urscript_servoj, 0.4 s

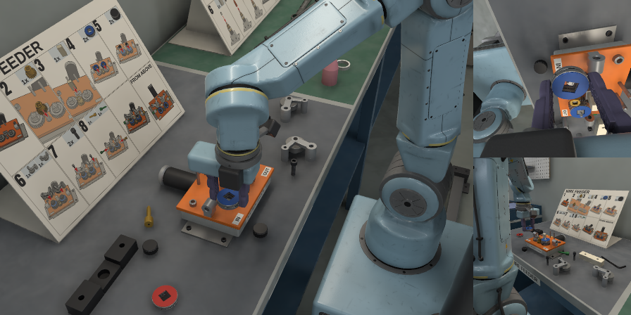R joints 5 3 51 116 -22 73 -67, 312 248 101, -1 0 -100, 100 6 -1, 39. Torso joints 355. Camera 63 773 698, 33 -68 -66, -91 -41 -3
servoj([0.0819, 0.0437, 0.8843, 2.0315, -0.3868, 1.2771, -1.1700])
rq_move(117)
set_torso([0.355])

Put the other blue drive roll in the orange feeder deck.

servoj([0.1681, -0.0076, 0.8133, 2.0640, -0.3500, 1.2780, -1.6369])
rq_move(152)
